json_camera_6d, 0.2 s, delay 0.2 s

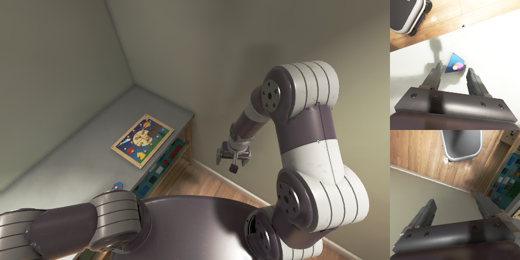R 147 130 740, 0 56 83, -100 -5 3, 94. L -609 524 613, 0 56 83, -87 41 -28, 58. Base. Camera 1608, 0 -56 -83
{"right": {"position": [0.147, 0.130, 0.740], "rotation": [-0.059, 0.826, -0.561, -0.998, -0.049, 0.033], "gripper": 0.094}, "left": {"position": [-0.609, 0.524, 0.613], "rotation": [0.495, 0.718, -0.490, -0.869, 0.409, -0.277], "gripper": 0.058}, "base": [0.000, 0.000, 0.000]}

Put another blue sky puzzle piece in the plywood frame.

{"right": {"position": [0.147, 0.130, 0.740], "rotation": [-0.059, 0.825, -0.562, -0.998, -0.050, 0.032], "gripper": 0.094}, "left": {"position": [-0.609, 0.528, 0.619], "rotation": [0.494, 0.718, -0.490, -0.869, 0.409, -0.277], "gripper": 0.039}, "base": [0.000, 0.000, 0.000]}
